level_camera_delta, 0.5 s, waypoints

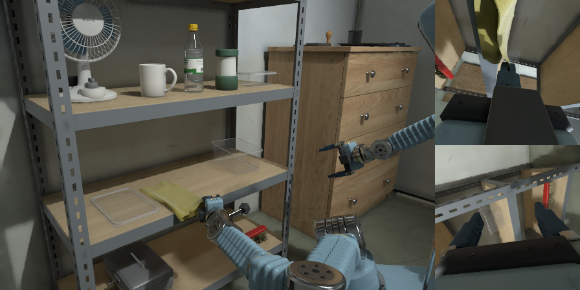R 424 417 1137, -57 47 67, 30 88 -36, 94. L -33 474 929, -24 7 97, -5 -100 6, 2. Camera 942, 0 29 96, 100 0 0

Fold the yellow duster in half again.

R500500500 L507500504499499499498
